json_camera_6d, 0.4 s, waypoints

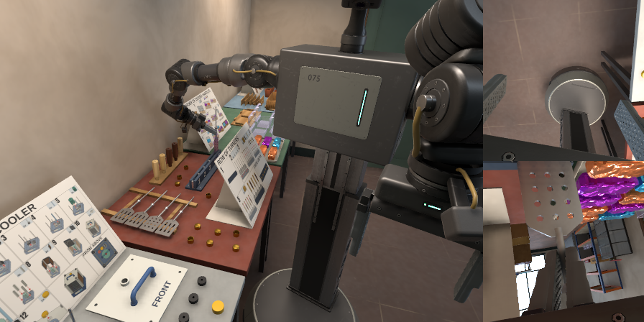R -140 -151 1500, 82 47 34, -10 -47 88, 7. L 206 132 365, -3 88 47, -83 -29 48, 110. Camera 747, 3 -88 -47
{"right": {"position": [-0.140, -0.151, 1.500], "rotation": [-0.571, 0.747, 0.341, -0.096, -0.473, 0.876], "gripper": 0.007}, "left": {"position": [0.206, 0.132, 0.365], "rotation": [-0.560, 0.375, -0.739, -0.828, -0.287, 0.482], "gripper": 0.110}}

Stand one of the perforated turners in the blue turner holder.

{"right": {"position": [-0.141, -0.123, 1.516], "rotation": [-0.575, 0.747, 0.334, -0.101, -0.470, 0.877], "gripper": 0.000}, "left": {"position": [0.205, 0.132, 0.365], "rotation": [-0.560, 0.375, -0.739, -0.828, -0.288, 0.482], "gripper": 0.110}}
